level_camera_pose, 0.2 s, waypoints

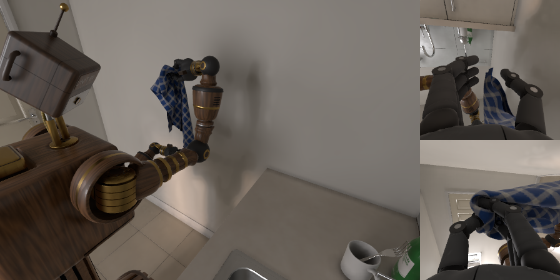R -163 138 980, -69 17 71, 24 97 0, 1, tips 0 -8 144, 23 -11 141, 0 10 149, -23 -2 144. L -142 603 983, 90 0 -44, 44 0 90, 40, tips 0 29 144, 23 -29 146, 0 -29 146, -23 -29 146. Camera 1569, -1 45 89, 100 2 0
R459534495431517571524597500001t500500500i500500500m500500500r500500500 L464651496590500456544500590040t500500500i500500500m500500500r500500500

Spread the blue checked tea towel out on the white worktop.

R459534495432517571524597500000t500524486i500499499m500478490r500491495 L465651495590500457543500590036t500498500i500503501m500503501r500503501
